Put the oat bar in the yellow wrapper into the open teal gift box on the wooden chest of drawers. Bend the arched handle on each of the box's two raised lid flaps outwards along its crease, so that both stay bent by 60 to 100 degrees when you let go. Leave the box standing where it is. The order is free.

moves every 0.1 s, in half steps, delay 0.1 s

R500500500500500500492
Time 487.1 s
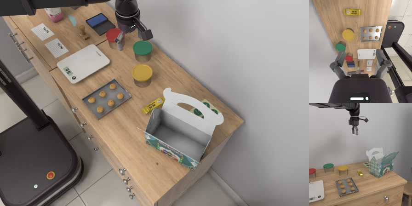C559 R480641390500600500423500436070e455592388

R504500501500494500500
R509500502501484502500
R515500502501474502500
R519500501501464504500
R521500502501456504500
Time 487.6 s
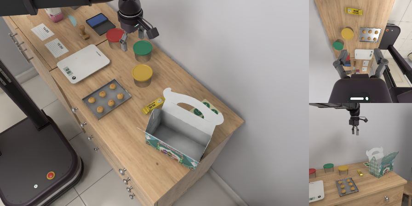C559 R482641391498600500437499423062e458592388

R526500503501452504500
R528500503499450504500
R527500501499448504500
R527500501501448504500
R527500501502448506500
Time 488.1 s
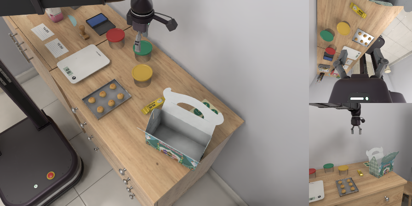C559 R490641391494600499484498401062e467592389

R529500500502448506500
R531500500501448504500
R531500498499448504500
R528498496499448504500
R528500496501452504500
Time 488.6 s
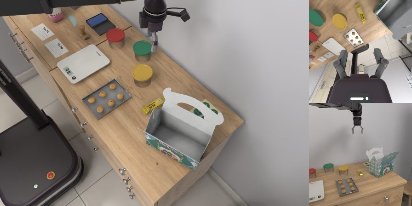C559 R498641391491599495533498406062e477592391

R527500499501456504500
R522500498501462504500
R518500499501470502500
R512500499500482500500
hold
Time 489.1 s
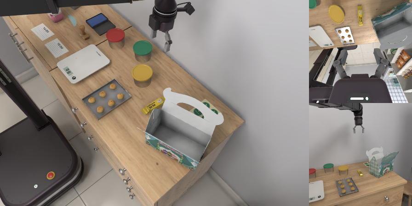C559 R503641390490599493557500418062e483592391

hold
hold
R500502500
R500508500e502508499
R500518500e502518499
R499526498e502526499
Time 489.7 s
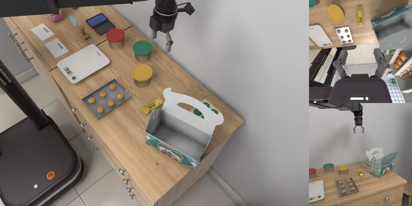C559 R503644390490599493557500418062e483594391

R499534498e502534499
R500542500e502540499
R502550499e502544501
R502556499e500544500
R500556500e500544500
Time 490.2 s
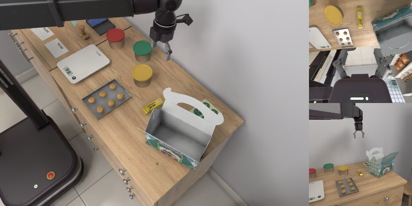C559 R503654390491599493557500418062e483605391

R500556500e500544500
R500554500e501544502
R500558500e500544500
R500556500e500544500
R500556500e500544500
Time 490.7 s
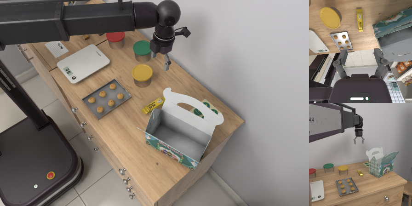C559 R503666390491599494557500418062e483618391

R500556500499500502500e500544500
R500556500e500544500
R500556500e500544500
R499556498e498544499
R499556498e499544498
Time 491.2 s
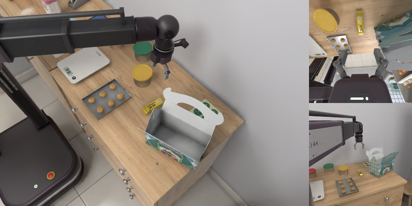C559 R503679390490599493557500418062e483630391

R500556500e500544500
R500558500e498544501
R500556500e500544500
R500558500e500544500
R500558500e500544500
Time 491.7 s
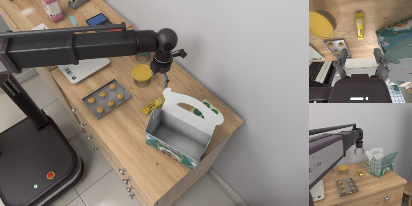C559 R503693390490599493557500418062e483643391

R500556500e500544500
R500556500e500544500
R500556500e500544500
R500556500e500544500
R500552500e500544500
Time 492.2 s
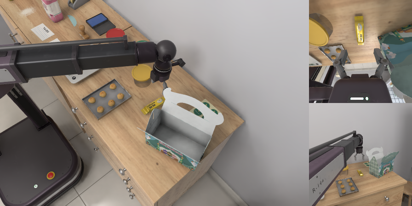C559 R503704390490599493557500418062e483655391

R500546500e502544499
R500534500e502534499
R500520500e500520500
hold
hold
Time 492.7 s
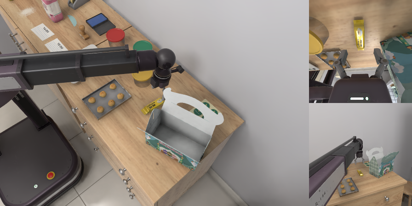C559 R503711390490599493557500418062e483663391

hold
R500506500e500506500
R500520500e500520500
R502538499e499534498
R502550499e499544498
R500558500e498546499
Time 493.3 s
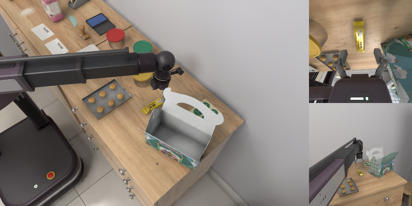C559 R503717390490599493557500418062e483670391

R499558498e498544499
R499556498e498544499
R500550500e500544500
R500534500e501536502
hold
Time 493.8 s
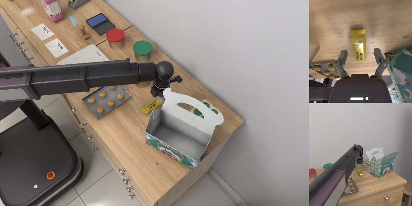C559 R503729390490599493557500418062e483682391

hold
R500498500
hold
hold
R500500500500500500466
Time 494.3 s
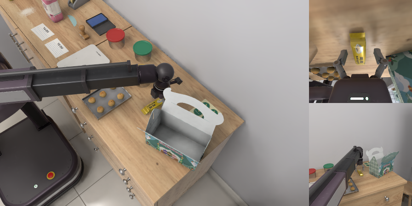C559 R503730390490599493557500418062e483682391

hold
hold
hold
hold
hold
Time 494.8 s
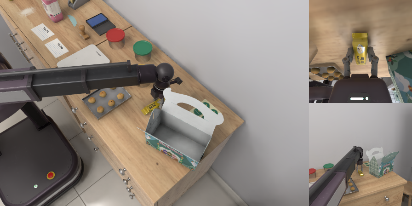C559 R503730390490599493557500418033e483682391

hold
R500500500500500500491
hold
hold
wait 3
R500494500e498492501
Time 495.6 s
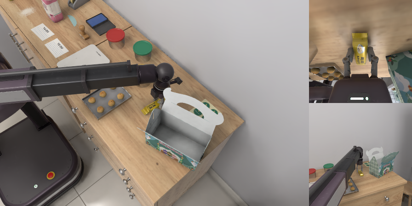C559 R503730390490599493557500418033e483682391

R500482500e498482501
R500472500e500472500
R500462500e500464500
R500454500e500458500
R499446498e500456500
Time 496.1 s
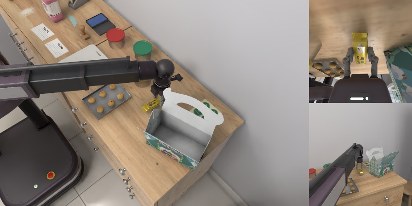C559 R503722390490599493557500418033e483674391

R499444498e500456500
R500444500e500456500
R500442500e501456502
R500444500e500456500
R500442500e500456500
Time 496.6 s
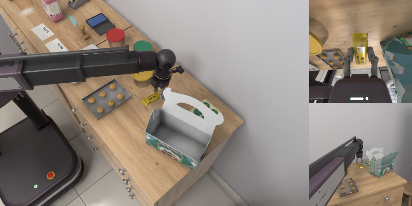C559 R503709390489599493557500418033e484661391

R500442500e500456500
R500442500e500456500
R500442500e500456500
R500442500e500456500
R500444500e500456500
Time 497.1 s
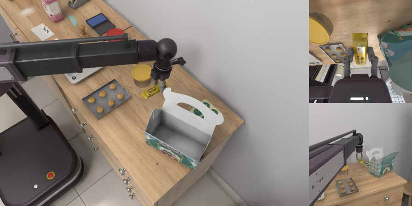C559 R503697390489599493557500418033e484648392

R500444500e500456500
R500442500e500456500
R500442500e500456500
R500442500e500456500
R499442498e500456500
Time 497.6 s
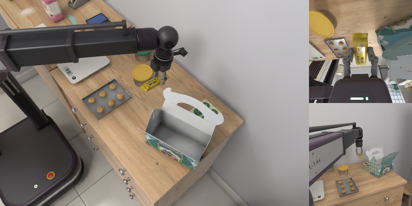C559 R503683390489599493557500418033e484636392

R499444498e500456500
R500444500e500456500
R500444500e500456500
R500450500e498456501
R500458500e498458499
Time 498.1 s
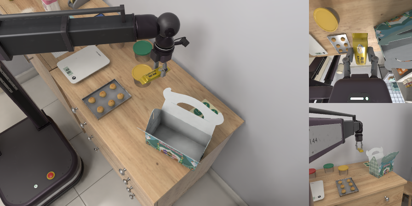C559 R503672390490599493557500418033e483623391

R500470500e498472499
R500486500e500486500
hold
hold
R503500489500488500500
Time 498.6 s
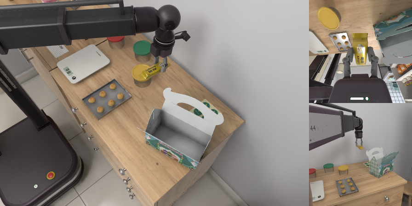C559 R503668390490599493557500418032e483619391

R507500479502478499500
R510500468504468499500
R512500461502460499500
R515500456502452499500
R516500454504448501500
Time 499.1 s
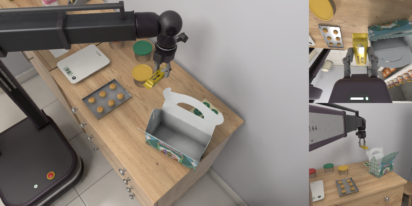C559 R506668380493599492584502445032e485620384

R516500452504446501500
R516500452504446499500
R516500452504446499500
R516500454502446499500
R516500454502446499500
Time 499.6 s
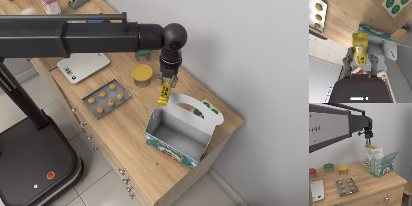C559 R511668367497600493600503493032e487619372

R515500456504446501500
R515500456504446501500
R514500455504446499500
R513500457504444499500
R513500457502444499500
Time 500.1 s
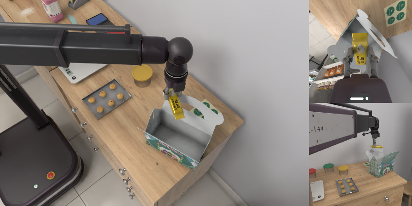C559 R514668356499600496592503539032e490619360

R513500457502446499500
R511500458504448501500
R510500462504450501500
R509500466502456499500
R507500471502464499500
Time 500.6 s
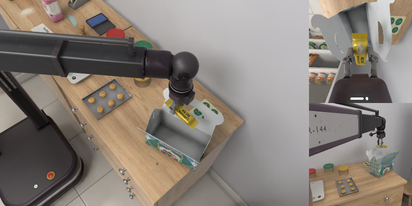C559 R517668345500600499564501577032e492619349

R505500480502474499500
R501500489502486499500
hold
R500500500
hold
hold
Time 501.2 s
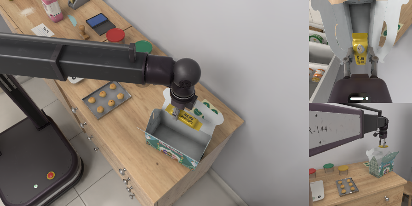C559 R518668343500600500554500584032e493619346

R500506500
R500514500e500514500
R500524500e500524500
R500534500e500534500
R500542500e500540500
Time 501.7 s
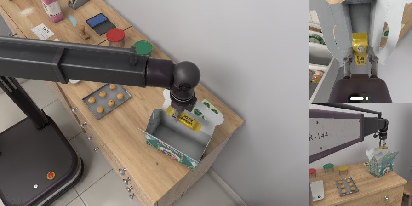C559 R518674343500600500554500584032e493624346

R500550500e500544500
R500556500e500544500
R500556500e500544500
R500556500e500544500
R500556500e500544500
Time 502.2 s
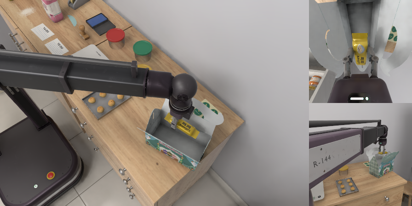C559 R518686343500600500554500584032e493637346

R500558500e500544500
R500556500e500544500
R500556500e500544500
R500556500e500544500
R500556500e500544500
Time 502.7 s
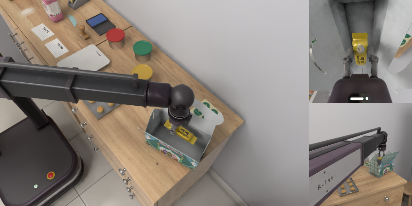C559 R518698343500600500554500584032e493649347

R499558498e500544500
R499556498e500544500
R500558500e500544500
R500558500e501544502
R500556500e500544500
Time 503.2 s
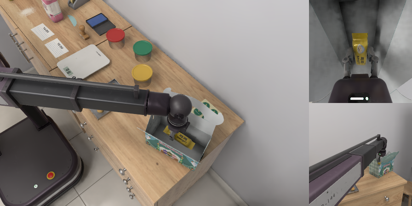C559 R518712343500600500554500584032e493662346

R500556500e500544500
R500556500e500544500
R500554500e500544500
R500548500e500544500
R500538500e500540500
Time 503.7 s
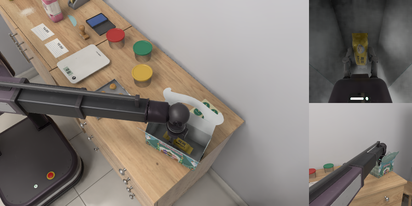C559 R518723343500600500554500584032e493674346

R500524500e500526500
R500510500e500510500
hold
hold
R500500500500498500514
R500500500500498500513
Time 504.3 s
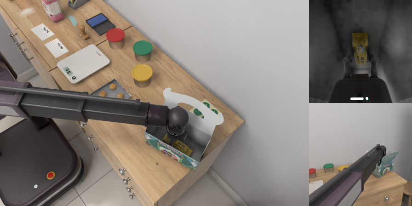C559 R518727343500600500554500584032e493678346

hold
hold
hold
hold
hold
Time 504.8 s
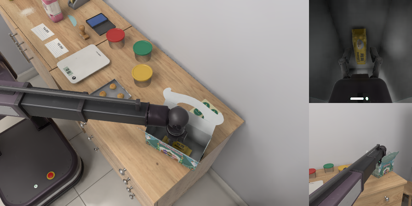C559 R518727343500600500553500585046e493678346

R500498500
R500492500e500492500
R500480500e500482500
R500468500e500468500
R500456500e500460500
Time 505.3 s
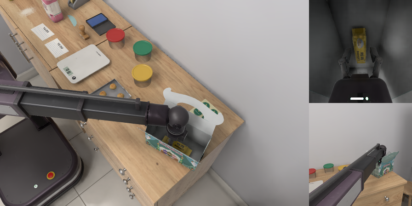C559 R518724343500600500553500585046e493674347

R500448500e500456500
R499442498e500456500
R499442498e500456500
R500444500e500456500
R500442500e501456502
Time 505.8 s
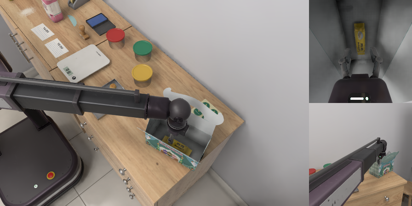C559 R518711343500600500553500585046e493661346

R500442500e500456500
R500444500e500456500
R500442500e500456500
R500442500e500456500
R500444500e500456500
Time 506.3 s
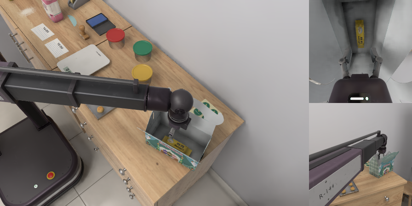C559 R518698343500600500553500585046e493649346

R500444500e500456500
R500444500e500456500
R500446500e500456500
R500454500e500456500
R500466500e500466500
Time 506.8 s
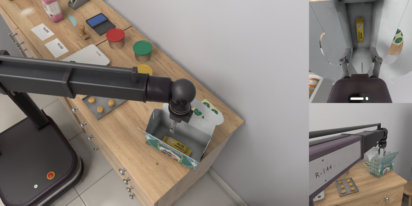C559 R518686343500600500553500585046e493636346

hold
R500498500
hold
hold
R499500498495502491490
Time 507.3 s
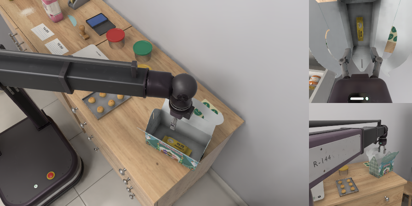C559 R518683343500600500553500585046e493634346

R499498496493506481500
R495494497488506472500
R495490495484508465500
R494482493482510457500
R492474492483510453500
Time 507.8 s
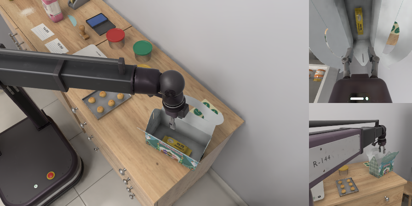C559 R517681341527595487558495581036e479634351

R487464491480508451500
R483456492480510451500
R478448494480510451500
R473442493480510451500
R465436493480510451500
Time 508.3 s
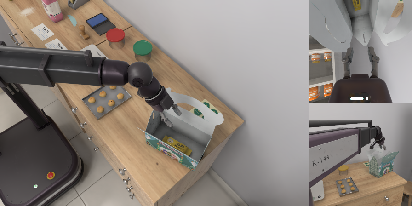C559 R512671340560574469560484578036e456634358

R460430497480510451500
R454426498480510451500
R450424499481510453500
R448426500481510455500
R447428502482508459500
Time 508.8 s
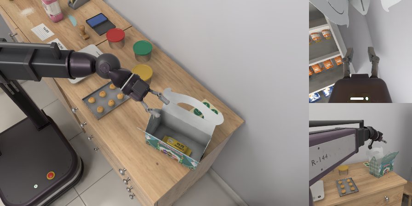C559 R500652339581536453558472577036e434634365

R443430505483508461500
R440432506485508463500
R440436506486508464500
R441440506487508466500
R450448506488506472500
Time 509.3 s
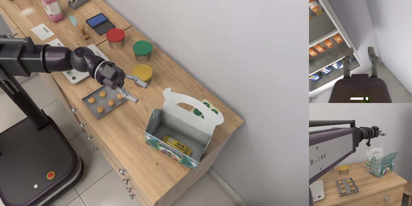C559 R484635341583500445552465578036e417634369

R460460505490506478500
R476476503494504487500
hold
hold
hold
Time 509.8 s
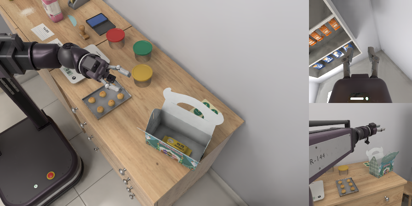C559 R477628343581486443549463579036e413634371

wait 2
R500502500
R500508500e500510500
R500518500e500520500
R500530500e500532500
R500538500e500538500
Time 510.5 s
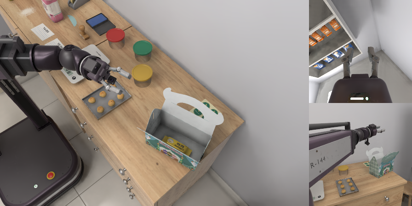C559 R477631343581486443549463579036e413638371

R500546500e500542500
R500554500e500544500
R502556499e500544500
R501552498e500544500
R499548498e500544500
